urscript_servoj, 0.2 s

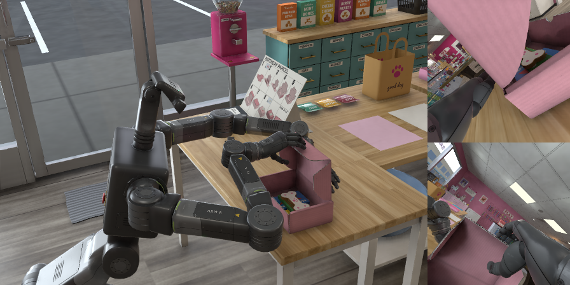R joints 99 25 -75 125 7 -89 77, 567 9 984, 74 15 -66, 65 13 75, 58, tips 15 11 124, 21 84 125, 4 83 125, -12 83 122, -28 85 109. L joints 98 27 -88 50 132 -60 -69, 686 111 769, 5 -23 -97, -22 95 -24, 28, tips 56 -104 74, 27 -143 96, 4 -150 106, -18 -145 97, -40 -123 85. Torso joints 129. Base. Camera 152 -1347 1738, 10 89 -45, 99 -14 -5
servoj([1.7248, 0.4346, -1.3124, 2.1792, 0.1285, -1.5518, 1.3395]) # right
rq_move(102) # right
set_thumb([0.015, 0.011, 0.124]) # right
set_index([0.021, 0.084, 0.125]) # right
set_middle([0.004, 0.083, 0.125]) # right
set_ring([-0.012, 0.083, 0.122]) # right
set_little([-0.028, 0.085, 0.109]) # right
servoj([1.7139, 0.4763, -1.5323, 0.8725, 2.3115, -1.0531, -1.2054]) # left
rq_move(181) # left
set_thumb([0.056, -0.104, 0.074]) # left
set_index([0.027, -0.143, 0.096]) # left
set_middle([0.004, -0.150, 0.106]) # left
set_ring([-0.018, -0.145, 0.097]) # left
set_little([-0.040, -0.123, 0.085]) # left
set_torso([0.129])
set_base([0.000, 0.000, 0.0000])

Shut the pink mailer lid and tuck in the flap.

servoj([1.7115, 0.4409, -1.3112, 2.2196, 0.1435, -1.5874, 1.3398]) # right
rq_move(104) # right
set_index([0.027, -0.144, 0.096]) # left
set_middle([0.004, -0.153, 0.102]) # left
set_ring([-0.018, -0.145, 0.098]) # left
